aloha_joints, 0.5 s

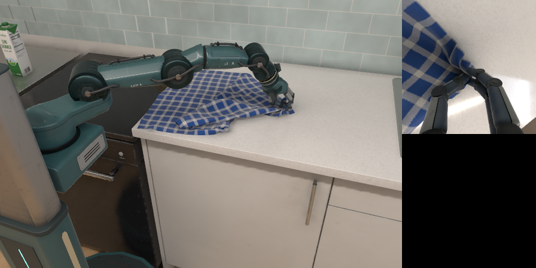R joints 23 35 79 18 6 51 27, 515 -548 88, 35 -41 -84, -4 -90 43, 0, tips 0 -6 120, 10 3 123, -10 -1 122. Torso joints 694. Camera -503 -665 699, 75 31 -58, 36 -93 -4
[0.408, 0.612, 1.379, 0.310, 0.108, 0.888, 0.467, 0.00, 0.000, -0.006, 0.120, 0.010, 0.003, 0.123, -0.010, -0.001, 0.122, 0.694]

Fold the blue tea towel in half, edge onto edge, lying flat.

[0.387, 0.634, 1.376, 0.311, 0.110, 0.889, 0.465, 0.00, 0.000, 0.001, 0.116, 0.010, -0.001, 0.119, -0.010, -0.001, 0.119, 0.694]
